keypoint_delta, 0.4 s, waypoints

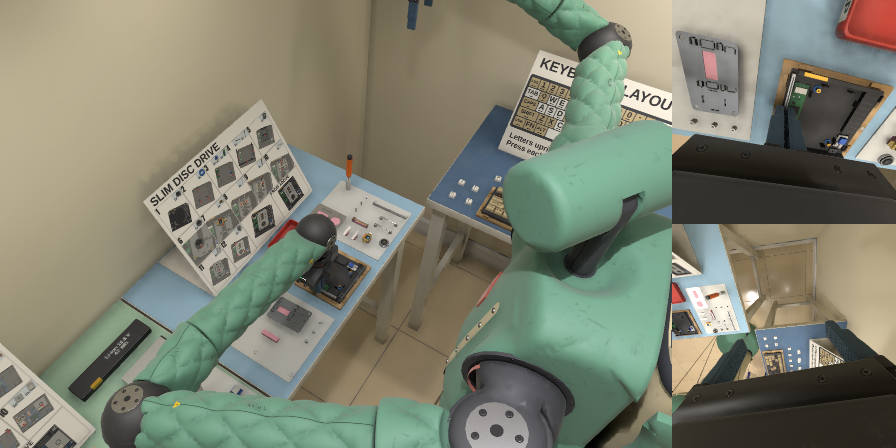R 215 753 1288, 0 100 0, 44 0 90, 110. L -37 1150 732, 0 100 0, 54 -1 84, 3. Camera 1978, 0 78 63, 100 0 0

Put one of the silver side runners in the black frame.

R499500500 L500502498502499505497499497
